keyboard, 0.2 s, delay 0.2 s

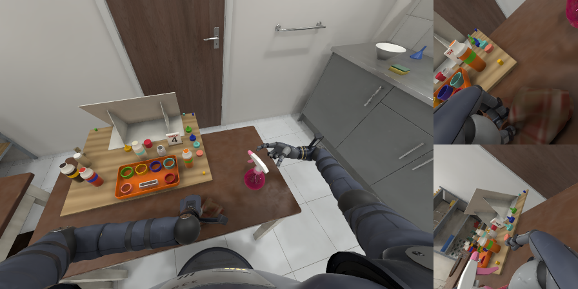R 228 567 404, -86 1 -52, -51 16 85, 96, tips 15 -12 123, 24 106 124, 6 107 125, -10 40 66, -21 39 59. L -78 667 199, 0 100 -1, 12 -1 -99, 1, tips 17 -42 122, 22 -58 126, 4 -56 125, -13 -51 122, -28 -54 109. Base. Camera 701, 0 77 64, 100 0 0

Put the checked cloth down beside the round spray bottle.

L> d46 w5 e4 x1
